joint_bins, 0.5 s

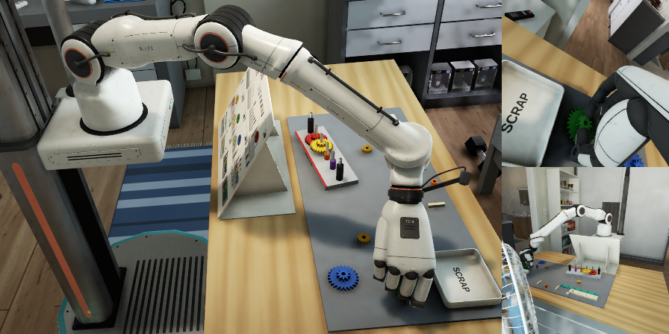R joints 26 71 51 -62 65 81, 705 -448 13, 0 0 -100, -17 -99 0, 10, tips 24 43 154, 25 87 156, 9 61 96, -14 57 87, -30 57 78. Torso joints 586. Base. Camera 427 -1044 842, -2 78 -63, 100 -3 -7

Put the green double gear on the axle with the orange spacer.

119 90 164 126 143 136 0 128 128 128 128 128 128 128 129 123 127 129 124 127 129 125 128 128 128 128
